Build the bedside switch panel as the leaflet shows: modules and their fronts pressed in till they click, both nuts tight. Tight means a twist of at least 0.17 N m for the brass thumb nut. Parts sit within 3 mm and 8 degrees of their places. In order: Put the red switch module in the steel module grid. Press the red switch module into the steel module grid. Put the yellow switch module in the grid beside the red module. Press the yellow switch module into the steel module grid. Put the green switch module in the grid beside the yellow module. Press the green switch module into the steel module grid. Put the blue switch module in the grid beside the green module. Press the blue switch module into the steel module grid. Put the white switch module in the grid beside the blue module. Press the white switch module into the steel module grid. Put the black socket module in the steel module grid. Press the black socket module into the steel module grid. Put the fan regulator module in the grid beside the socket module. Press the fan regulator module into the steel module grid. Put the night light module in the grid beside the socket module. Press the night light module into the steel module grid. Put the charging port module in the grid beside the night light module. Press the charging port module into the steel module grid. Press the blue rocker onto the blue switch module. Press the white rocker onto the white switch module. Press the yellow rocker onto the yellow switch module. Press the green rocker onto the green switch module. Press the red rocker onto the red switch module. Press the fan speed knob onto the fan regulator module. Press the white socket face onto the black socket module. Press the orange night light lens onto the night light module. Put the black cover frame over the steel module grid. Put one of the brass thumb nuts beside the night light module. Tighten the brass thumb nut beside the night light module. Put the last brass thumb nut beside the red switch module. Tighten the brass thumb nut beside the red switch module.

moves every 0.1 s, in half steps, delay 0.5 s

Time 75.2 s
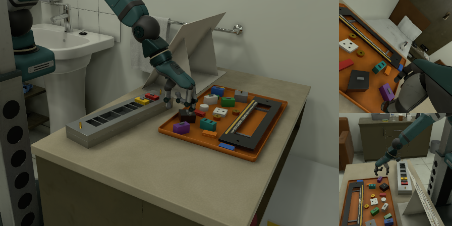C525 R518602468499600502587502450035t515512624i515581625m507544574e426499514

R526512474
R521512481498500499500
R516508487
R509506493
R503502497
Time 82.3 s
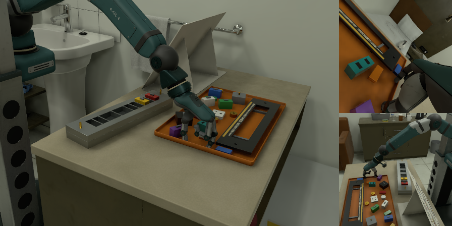C525 R529616448497600495588500453035t515513625i515581625m507544574e438520502

R488500477497500501500t499500500
R489500476t498500501
R487500475497500501500
R484498476497500503500
R485498474i499500500
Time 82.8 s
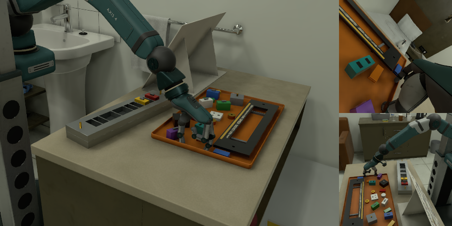C525 R527617444497600492589499454035t515512624i515581625m507544574e438520500

R486498472497500503500
R485498470
R485498470496500500500t499499500
R485500470496500500500
R483502469497500503500
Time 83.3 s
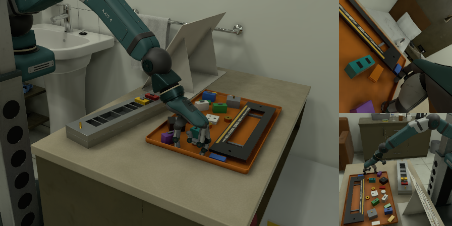C525 R523616437495599490588500453035t515512625i516581625m507544574e436520498

R481502468497500503500
R483502469497500503500t500500499i500501500
R485500470
R485500470497500501500
R482498471496500500500
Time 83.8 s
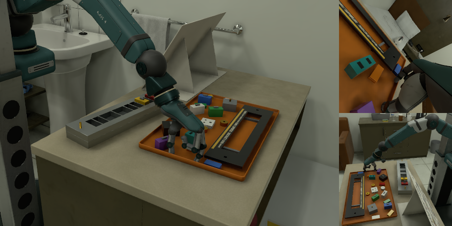C525 R520616429494599487588499453036t514512625i515581625m507544574e435522495

R482498471496500500500
R484498471497500503500
R486500472497500503500
R485500474
R486500477497500501500i499500500
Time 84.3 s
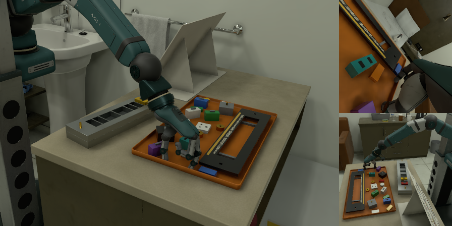C525 R515616422492598484588500453036t515512624i515581625m507544574e433523492

R487500479497500501500t500500501
R487500479497500501500
R489500480497500501500
R491500481
R494498484497500501500
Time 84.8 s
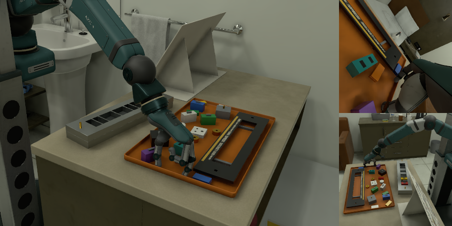C525 R512616415490598482588500453036t515512624i515582625m507544574e432525489

R492498488
R493500491
R495500491t500500499
hold
R497502497
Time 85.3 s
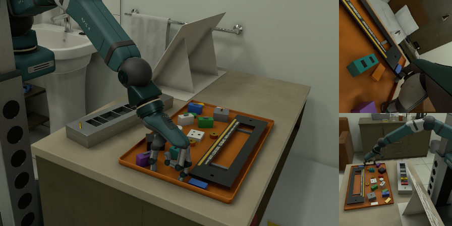C525 R509616410489597480589500453036t515512625i515581625m507544574e431526487

hold
hold
R499494497500500500500
R500486500
R499474502
R499466506
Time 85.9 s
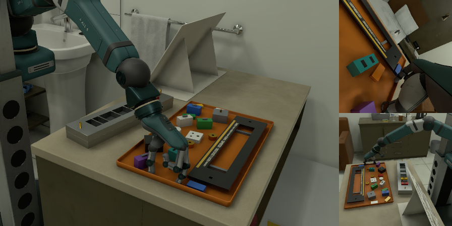C525 R508616408489597479589500454036t515512624i515581625m507544574e430527486

R499458513
R497456516i501500500
R496456516501500498500
R496462514
R498472510502500501500
R500480504
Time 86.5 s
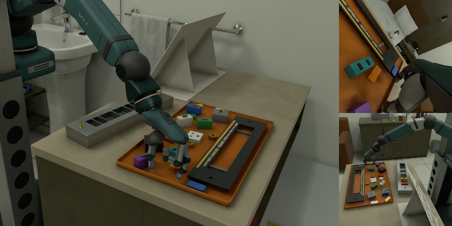C525 R508611408489597479589500454036t515512624i514581625m507544574e429524487

R502488501
hold
hold
hold
B497500500
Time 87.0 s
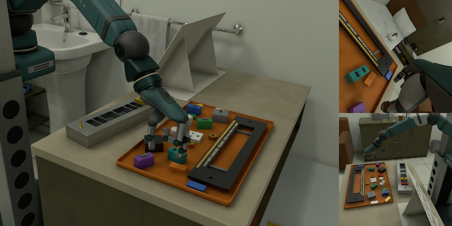C525 R507601412490597479589499454036t515512624i515581625m507544574e427517490

B489500500
B476500500
B463500500
B453500500
B445500500
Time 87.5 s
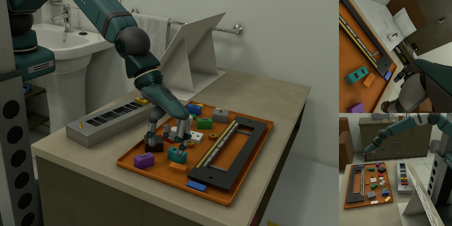C525 R508600412490597479589500454036t515512624i515581625m507544574e427516491

B438500500
B434500500
B434500500
R501500503 B437500500
B442500501
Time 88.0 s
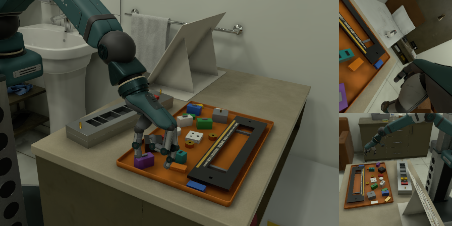C525 R501600399489597479589500454036t515512624i515581625m507544574e420516478

B449500501
B458500500
B469500500
B482500500
hold
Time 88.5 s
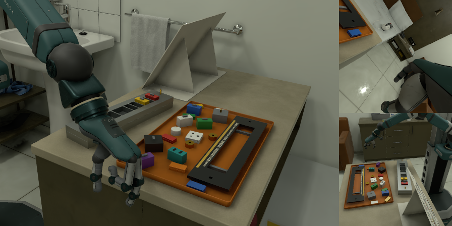C525 R483600367490597480589500454036t515512624i515581625m507544574e404516448

hold
hold
hold
R499500502t500497500i500504500
R502500505t500496500
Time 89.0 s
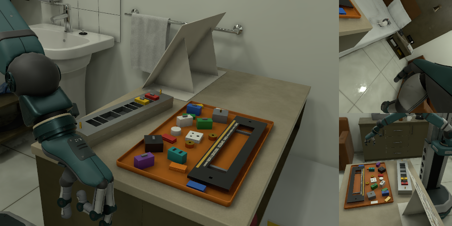C525 R475600352490597480589500454036t515512624i515581625m507544574e395516431

R505498509500498500500
R506498511
R507500518500498500500
R508502523500498500500
R510502524500496500500
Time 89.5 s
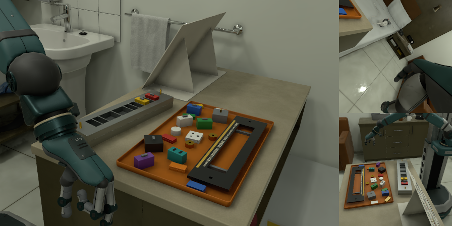C525 R476600353490597480589500454037t515512624i515582625m507544574e395516431

R514500528500496500500
R517498531500496500500
R517496536500494500500
R518498540500494500500
R518500545502494501500
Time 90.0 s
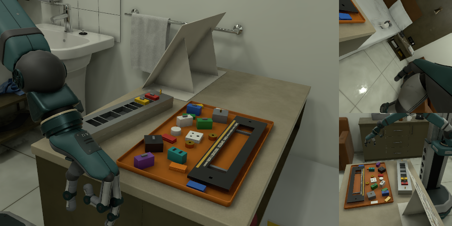C525 R477600357490597479590500456041t515508624i515585625m507544574e395515433

R521498548502494501500
R522498551500492500500
R525498554501492498500
R528500557503492499500
R530500558502492501500
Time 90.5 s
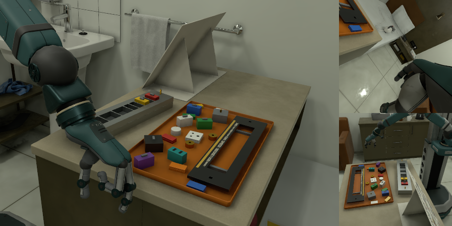C525 R482600366491597479592500460041t515508624i515585625m507544574e396512436

R529500560502492501500
R528500562503492499500
R528498566501490498500
R528498566500490500500
R530498567502490501500
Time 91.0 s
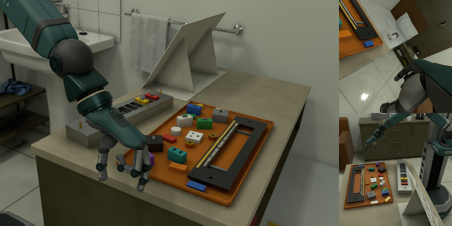C525 R488599380493598479594500467041t515508624i515585625m507544574e398509442

R533500571502490501500
R534498573503490499500
R534498573503490499500
R536498574503490499500
R537498572502490501500
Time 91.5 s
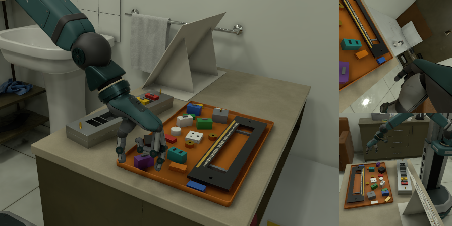C525 R495599397495598480597500475041t515508624i515585625m507544574e400507448

R537496570502490501500
R537498570503492499500
R539504571504492500500
R540504569504492500500
R538502568503492499500
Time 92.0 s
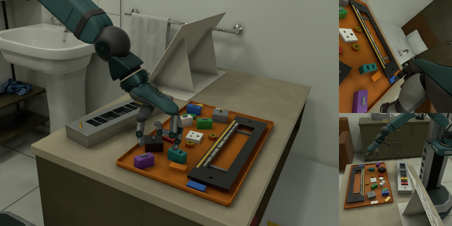C525 R504599415497598482599500485041t515508624i515585625m507544574e403507456

R536500569503492499500
R536502569503492499500
R536504568503492499500
R537502566503492499500
R532502562503492499500
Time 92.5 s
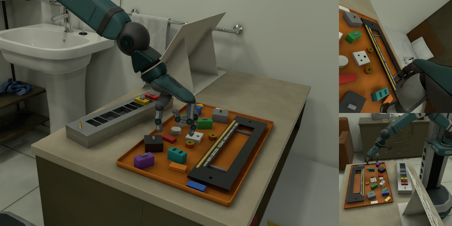C525 R514599433498599484600500493041t515508624i515585625m507544574e408510462

R530502558503494499500
R525502554502494501500
R524498551502494501500
R523500547500494500500
R523502542501494498500
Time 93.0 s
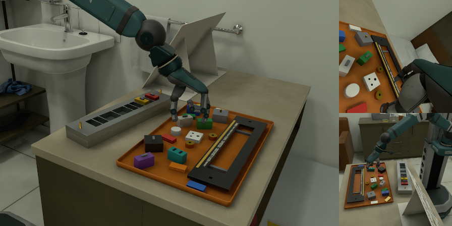C525 R524600451500599486600500500041t515508624i515585625m507544574e413515468

R522506540501496498500
R519508536501496498500
R517510536500496500500
R517510531500496500500
R515512526500496500500
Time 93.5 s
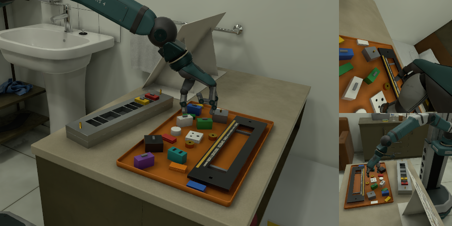C525 R530600464500599488600500506041t515508624i515585625m507544574e417520473

R510510522
R507510518500498500500
R507506514
R505506509
R502504505500500500500
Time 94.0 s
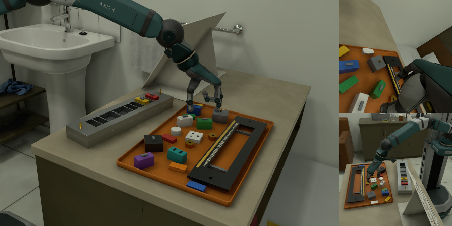C525 R535602473501599488600500510041t515508624i515585625m507544574e421526477

hold
hold
hold
R500504500
R501510498498498499500
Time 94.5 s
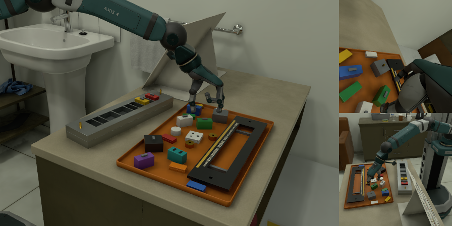C525 R537605477501599489599500511041t515508624i515585625m507544574e422530479

R500518496
R499524493498498499500
R497528497
R498530499
R497524501
R500516500
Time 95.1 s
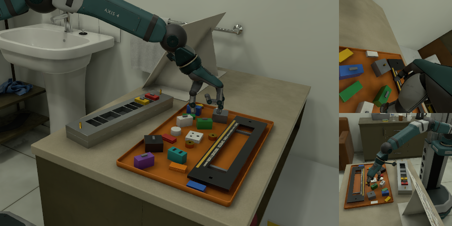C525 R537606477502599488599500512041t515508624i515585625m507544574e423531479

hold
hold
hold
Rt500507500i500495500
hold
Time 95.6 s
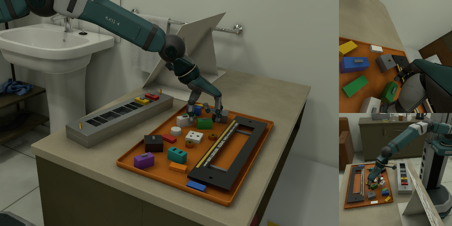C525 R537613476502599487599500513041t515508624i515585625m507544574e423533478

Ri500495500
Rt500504500i500495500
Ri500495500
Rt500503501i500495500
Rt500503500i499495500
Rt500504500i499498500
